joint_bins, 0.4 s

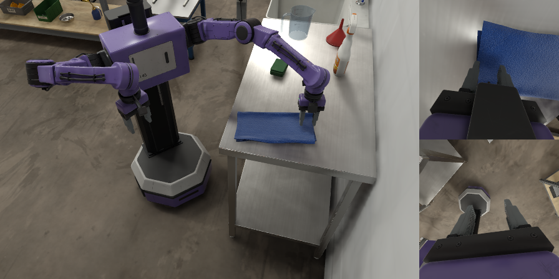R joints 137 41 66 93 83 120 -10, 487 -193 1121, 0 0 -100, 27 -96 0, 62. L joints 117 24 7 40 13 -84 -26, 665 432 941, 11 -8 -99, -56 -83 0, 40. Torso joints 693. Camera 1306 -314 1951, -58 27 -77, 48 88 -5

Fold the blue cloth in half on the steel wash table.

128 128 128 128 128 128 128 168 121 128 128 128 126 137 124 109 128
